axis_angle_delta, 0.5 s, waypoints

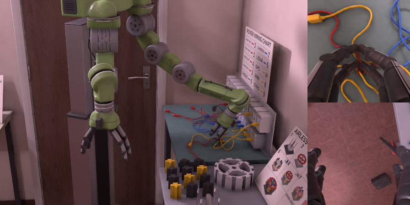R 297 -618 297, 0 0 -100, 100 7 0, 126, tips 18 -74 147, 18 74 147, -18 74 147, -18 -74 147. L 510 145 44, -44 9 -89, 21 98 0, 0, tips 18 5 148, 18 -7 149, -18 -7 149, -18 9 149. Base. Camera 847 -1629 918, -33 87 -37, 93 36 1

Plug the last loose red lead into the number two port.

right position: 0.0 0.0 0.0; rotation: -0.57 -0.82 -0.01 0.1
left position: 0.4 -0.4 0.8; thumb: 0.0 -3.5 -2.4; index: 0.0 4.6 -3.7; middle: 0.0 4.5 -3.4; ring: 0.0 -4.4 -3.4
base: 0.0 0.0 0.0
